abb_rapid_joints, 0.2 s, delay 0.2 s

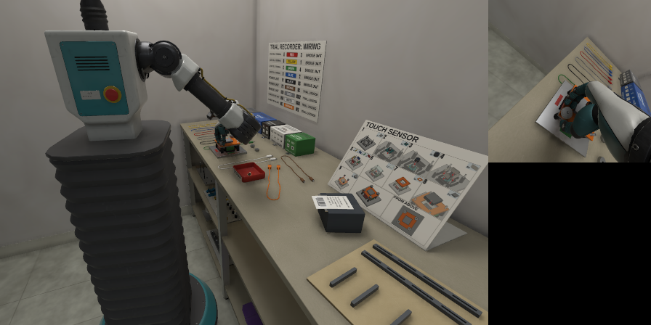R joints -12 47 115 47 -58 -3, 397 -365 79, -1 -1 -100, 94 34 -1, 32, tips 15 23 124, 24 70 125, 6 70 125, -10 40 66, -21 39 59. Torso joints 458. Base. Camera -892 -301 534, 90 -13 -41, -15 -99 -1
MoveAbsJ [-12.4,46.9,114.7,46.8,-58.4,-2.6], vmax, fine, tool0;
g_MoveTo 31.8;
Set_thumb [14.8,23.2,124.3];
Set_index [24.1,69.8,125.2];
Set_middle [6.4,70.2,125.4];
Set_ring [-9.6,39.8,66.1];
Set_little [-21.0,39.4,59.1];
Set_torso [457.8];
Set_base [0.0,0.0,0.0];

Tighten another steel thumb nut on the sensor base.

MoveAbsJ [-1.5,49.2,103.3,75.9,-71.0,-46.9], vmax, fine, tool0;
g_MoveTo 25.0;
Set_thumb [14.8,28.2,124.3];
Set_index [24.1,65.8,125.1];
Set_middle [6.4,65.2,125.4];
Set_little [-21.2,39.4,59.0];
Set_base [-0.1,-0.1,0.0];
